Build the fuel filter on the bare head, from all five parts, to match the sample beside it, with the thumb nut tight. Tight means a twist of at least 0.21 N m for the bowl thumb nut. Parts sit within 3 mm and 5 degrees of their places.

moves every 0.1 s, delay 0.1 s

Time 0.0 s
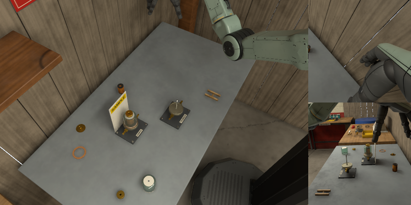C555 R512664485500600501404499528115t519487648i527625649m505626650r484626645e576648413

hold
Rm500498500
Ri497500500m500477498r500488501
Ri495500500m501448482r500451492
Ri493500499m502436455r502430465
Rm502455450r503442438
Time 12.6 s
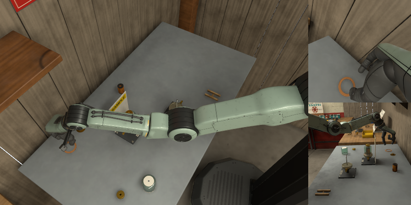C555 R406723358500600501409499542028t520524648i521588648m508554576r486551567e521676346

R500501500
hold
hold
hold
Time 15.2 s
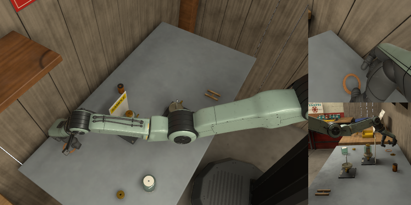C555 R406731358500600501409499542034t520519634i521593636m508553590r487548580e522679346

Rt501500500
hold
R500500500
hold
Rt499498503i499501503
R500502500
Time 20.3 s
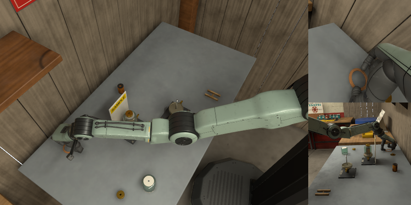C555 R406740358499600502409498542030t521522632i521590634m508553578r487551570e522680345

R500497500
R500494500
R500492500
R500491500
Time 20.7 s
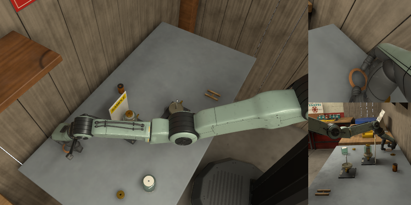C555 R406738358499600501409498542030t521523632i521590634m508553578r487551570e522680345

R500490500
R500491500
R500492500
R500494500
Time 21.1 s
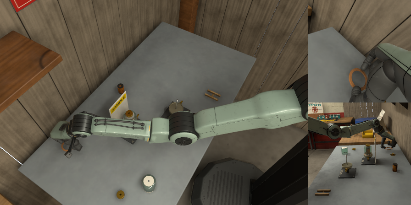C555 R406734358499600501409498542030t521523632i521590634m508553578r487551570e522680345

hold
hold
hold
R500498500
R500492500e500492501
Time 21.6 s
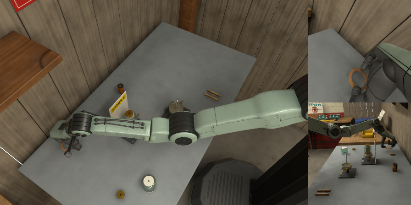C555 R406733358499600501409498542030t521523632i521590634m508553578r487551570e522680345

R500484500e500483501
R500478500e500478501
R501474500e500478501
R501474500e500478501
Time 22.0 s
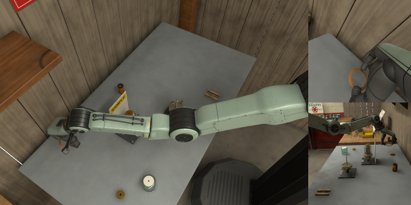C555 R406724358499600501409498542030t521523632i521590634m508553578r487551570e522672345

R500477500e499478501
R500480500e499478501
R500479500e499478501
R500478500e500478501
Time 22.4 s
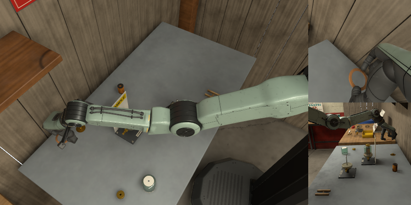C555 R406714358499600501409498542030t521523632i521590634m508553578r487551570e522662345

R500481500e500478500
R500488500e500482500
Re500492500
hold
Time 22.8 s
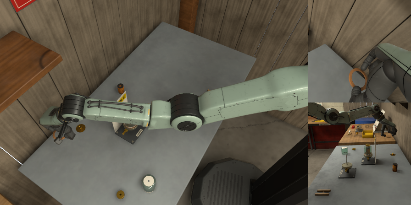C555 R406708358499600501409498542030t521523632i521590634m508553578r487551570e522655345

hold
hold
hold
R506497497
R512496494
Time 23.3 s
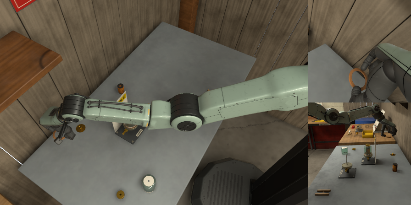C555 R407708357499600501409498542030t521523632i521590634m508553578r487551570e523657345

R518495491500501500500
R523492489
R529490487499502499500
R533490486
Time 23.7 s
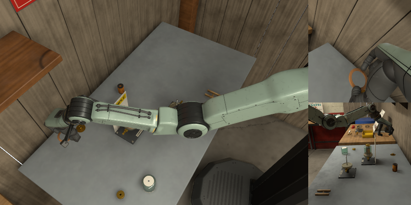C555 R415705353498600501410498543030t521523632i521590634m508553578r487551570e531668343

R534490487500502498500
R535491488
R535492487500501499500i501497499m500500499
R536493488500502499500
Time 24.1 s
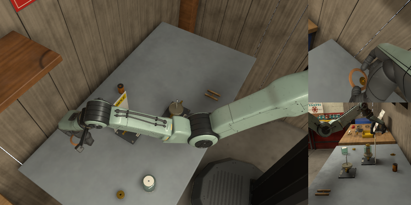C555 R431701347499600501411498545030t521523632i521590634m508553578r487551570e541679339

R537493489
R537495489499501498500
R537497491499501498500
R537498494
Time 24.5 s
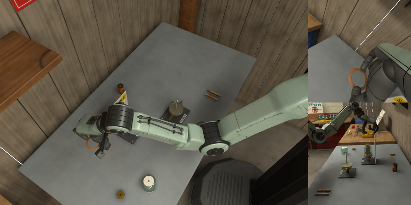C555 R447698342498600500412499547030t521523632i522590634m508553577r487551570e551688337

R538499498500501499500
R538499502
R537498506499501499500
R537498509
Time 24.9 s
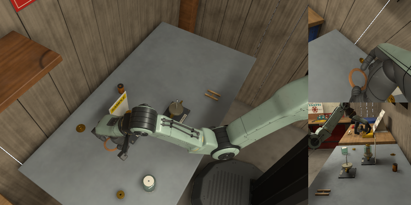C555 R464697341498600500413498548030t521523632i522590634m508553577r487551570e562695338

R537499512499501499500
R537500514
R535499515
R533499517499501499500
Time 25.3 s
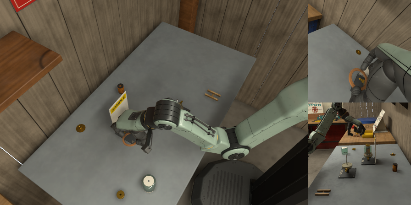C555 R480697346498600499413499549030t521523632i522590634m508553577r487551570e573701340

R532500519
R531500522
R530500524499501500500
R528501526
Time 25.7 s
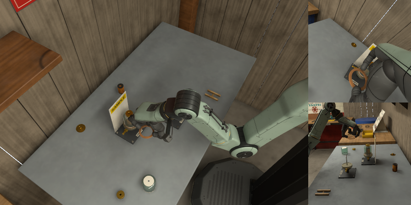C555 R494696355498600497414499550030t521523632i522590634m508553577r487551570e583704344

R527501528
R526502529
R524503530500501500500
R523503530499501500500
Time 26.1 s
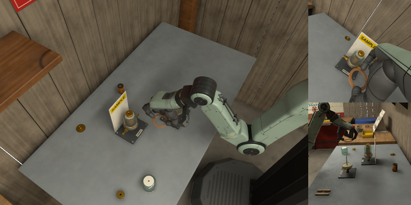C555 R506697367497600497414499551030t521523632i522590634m508553577r487551570e592706347

R522503531
R520503532t502502500i500497499
R518504532500501500500
R516504533
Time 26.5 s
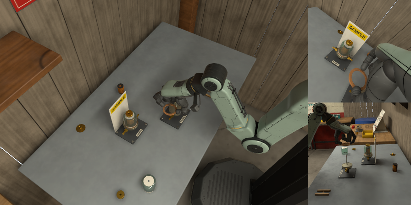C555 R516699381497600495414500552030t522522632i522590634m508553577r487551570e597707350

R514503530
R511503527500500500500t499503499
R508503522
R505502516
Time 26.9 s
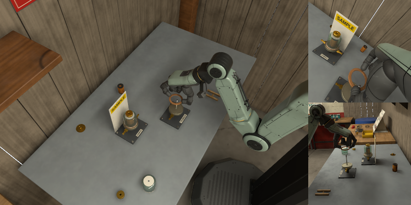C555 R522700394496600494414500552030t522522632i521590633m508553577r487551570e599707352

R503501508
R501500502
hold
hold
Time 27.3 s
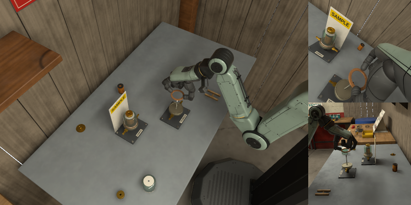C555 R523701397496600495414499552030t522522632i521590633m508553577r487551570e599707353

hold
R500502500
R500505500
R501506499
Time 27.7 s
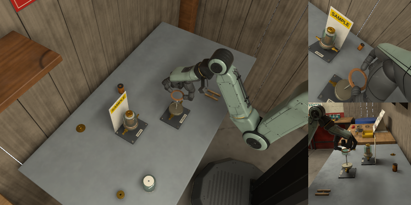C555 R523702397496600495415499552030t522522632i521590633m508553577r487551570e600707352

R501506499
R500506500
R500505501
R500505500
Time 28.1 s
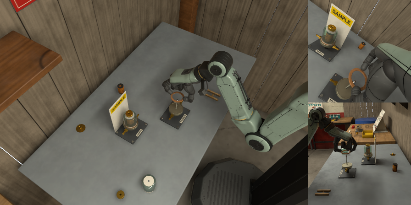C555 R523704397496600495415500552030t522522632i521590633m508553577r487551570e602708351

R500506500
R500506500
R500505500
R500505500
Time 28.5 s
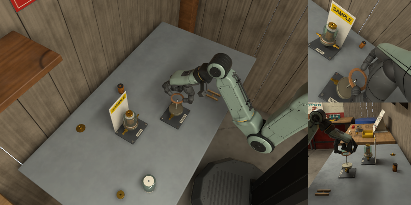C555 R523707397496600495415500552030t522522632i521590633m508553577r487551570e603708349

R500506500
R500506500
R500505500
R501505500
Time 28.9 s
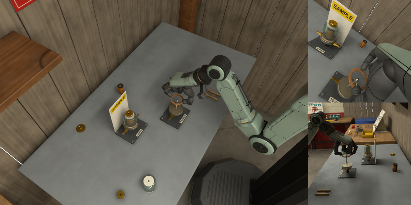C555 R523709397496600495414500552030t522522632i521590633m508553577r487551570e605708348

R501505500
R500505500
R500506500
R500506499
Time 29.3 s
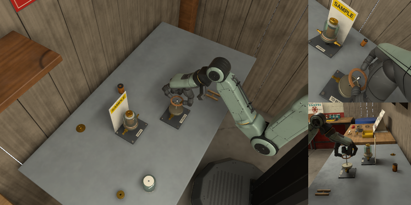C555 R523712397496600495414500552030t522522632i521590633m508553577r487551570e606708347

R500505499
R500506500
R500506500
R500506500
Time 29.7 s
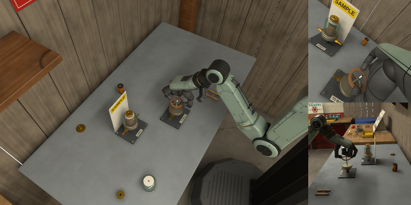C555 R523714397496600495415500552030t522522632i521590633m508553577r487551570e608708346

R500505499
R500505499
R500505500
R500506500
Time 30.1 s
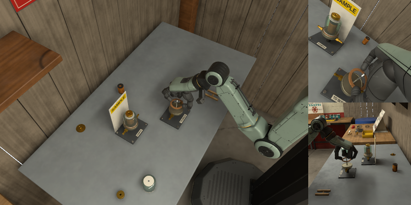C555 R523717397496600495415499552030t522522632i521590633m508553577r487551570e609709345

R500506500
R500506500
R500505500
R500505500
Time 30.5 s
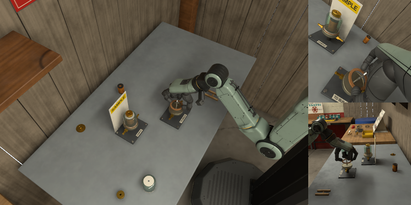C555 R523719397496600495415500552030t522522632i521590633m508553577r487551570e611709343

R500505500
R500505500
R500506500
R500506499
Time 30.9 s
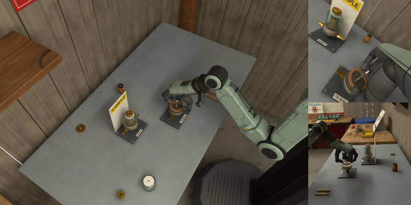C555 R523722397496600495415499552030t522522632i521590633m508553577r487551570e612709343

R500505499
R500503500
hold
hold
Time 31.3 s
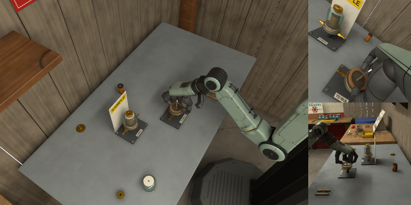C555 R523723397496600495415499552030t522522632i521590633m508553577r487551570e613709342

hold
R500501500
R501502500501500499500
R501502500503500498500
R500502500503500498500
R500502500
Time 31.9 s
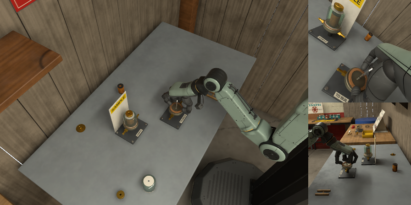C555 R524724397498600498414500552030t522522632i521590633m508553577r487551570e613709342

Rt499503499
R500501500
hold
R500502500
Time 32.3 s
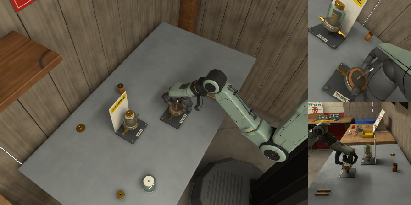C555 R524724397499600498415500552030t521522632i521590633m508553577r487551570e613709342

hold
R500500500
hold
hold
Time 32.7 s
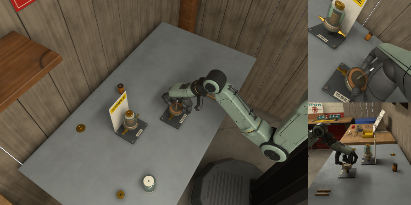C555 R524724397498600498415500552030t521522632i521590633m508553577r487551570e613709341

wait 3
Rt500502499i500498499
Rt500501500i500499500
R499499500t500500501i500500501
Rt500499502i500501502
R500500500t498499502i500502503
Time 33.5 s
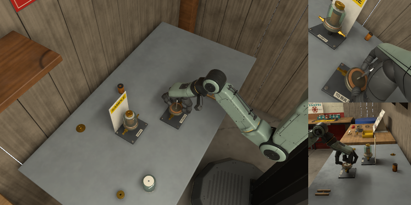C555 R523724397499600498415500552031t521522632i521590634m508553577r487551570e613709342

Rt499498502i499502503m500500501r500500501
Rt499499502i499503503
R500501500t500499502
R500501500i499504502
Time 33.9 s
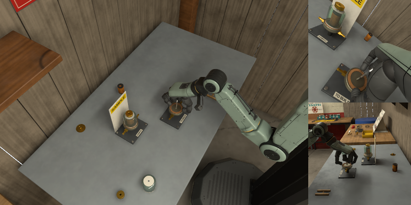C555 R523724397498600498414499552033t520520636i521590637m508553578r487551570e613709342

Ri499504502
hold
Ri499505502
hold
Ri499506501
R499499501
R499496501
R500492501i499502500m500499502r500499501
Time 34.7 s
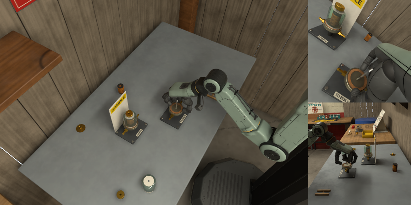C555 R523723397498600498414499552035t520520636i520595638m508553578r487551570e612709342

R501488501t500499500i500498499m500499506r500498505
R501482501m500500507r500499506
R500476501m500500507r500499506
R500473500m500500505r500500504
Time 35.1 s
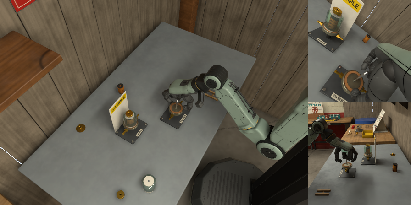C555 R524716397498600498415499552035t520519636i520594637m508553585r487549576e608708345

R500472500
R500474499m500500502r500500502
R499478499t501500500
R499488500
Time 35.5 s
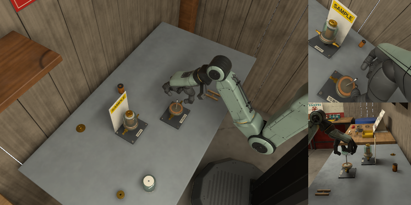C555 R524705397498600498415499552035t520519636i520594637m508552589r487549579e601708350

R500497500
hold
hold
R497499492t501502497i501498497
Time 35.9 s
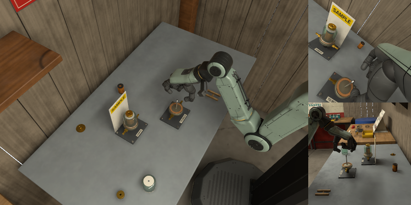C555 R524703397499600498415500552035t521519636i520594637m508552590r487549580e600708351

R494497483t502505493i502495493
R490496475501500500500t502508494i502492494
R486495469t501510496i502491497
R482494463501500499500t500509499i501494500
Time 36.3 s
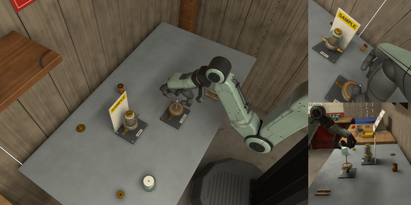C555 R519701387499600499415499552023t522527629i523585630m508552590r487549580e599708349

R478494460i501495500
R473494459500500500500i500495500
R471495461500500500500t500499500
R469496463t500500499
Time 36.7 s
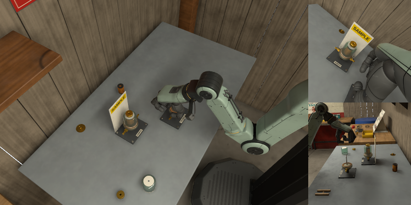C555 R508698369500600501415499553014t522533629i523579631m508552590r487549580e591706346

R467496464500500500500t500499500
R465497467t500501499i500497499m500500499r500500499
R462499470t500501500i500499500m499500500r500499500
R460500474500502501500r500499500
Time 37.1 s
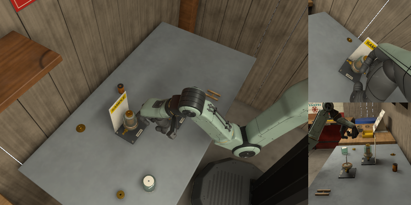C555 R492697354500600501415500553012t522533628i523577630m508552589r487548579e578703342

R457500478500503501500t500502500i500501500m500500501r500500501
R455500481499504501500t500501500i500501500
R454500484499505501500
R453500488500505501500
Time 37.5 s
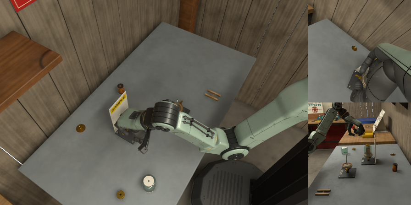C555 R472698345501600501419500558011t522534628i523578630m508552590r487548580e564696337

R453501491500506501500
R452501494500507501500
R451501498500507502500
R452502504500507502500
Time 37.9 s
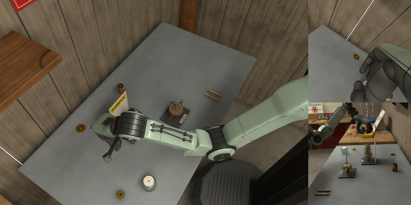C555 R451698342501600501425500566011t522534628i523578630m508552590r487548580e549686334

R453503512500507501500
R456504521500507501500
R461505529500507502500
R467506536500507502500
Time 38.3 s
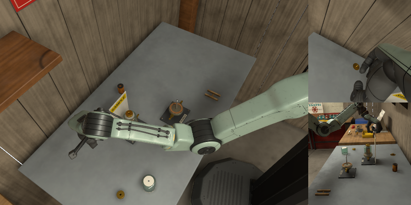C555 R432700350501600501433500574011t522534628i523578630m508552590r487548580e535673336

R471506540500507502500
R475507543500507502500
R479508544500506502500
R483507542500505501500
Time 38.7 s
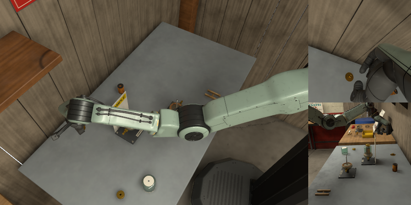C555 R420703367501600501440500580011t522534628i523578630m508552590r487548580e526662344

R487506538500505501500
R490505531
R494503523500502501500
R497502513500502501500
